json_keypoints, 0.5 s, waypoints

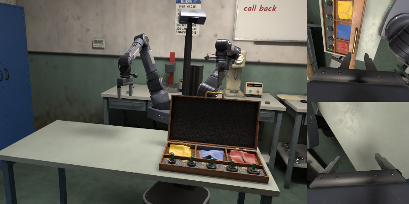R 394 -241 265, 0 0 -100, 100 0 0, 108. L 208 321 394, 15 7 -99, -89 -41 -17, 40. Base. Camera 1704 748 636, -84 -49 -24, -51 86 3
{"right": {"points": [393.2, -241.4, 385.4, 329.8, -241.2, 265.2, 457.3, -241.4, 265.6]}, "left": {"points": [189.7, 312.5, 512.0, 181.5, 308.8, 388.6, 235.0, 333.5, 398.8]}, "base": [0.0, 0.0, 0.000]}

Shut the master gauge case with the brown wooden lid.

{"right": {"points": [393.4, -241.3, 385.4, 329.9, -241.3, 265.3, 457.4, -241.5, 265.5]}, "left": {"points": [189.7, 312.5, 512.1, 181.5, 308.6, 388.7, 235.1, 333.3, 398.9]}, "base": [0.0, 0.1, -0.082]}
